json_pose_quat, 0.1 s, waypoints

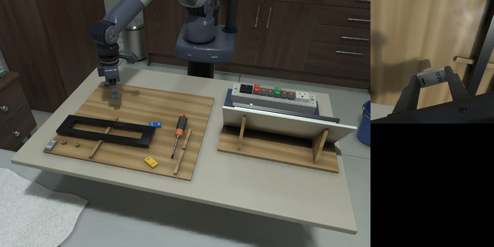R 610 -254 93, 1 0 -100, 92 38 1, 42. Base. Camera 1483 125 715, -76 -10 -64, -14 99 0
{"arm": {"position": [0.610, -0.254, 0.093], "rotation": [0.004, 0.556, 0.831, 0.003], "gripper": 0.042}, "base": [0.000, 0.000, 0.000]}

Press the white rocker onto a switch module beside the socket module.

{"arm": {"position": [0.604, -0.221, 0.123], "rotation": [0.004, 0.686, 0.728, 0.002], "gripper": 0.033}}
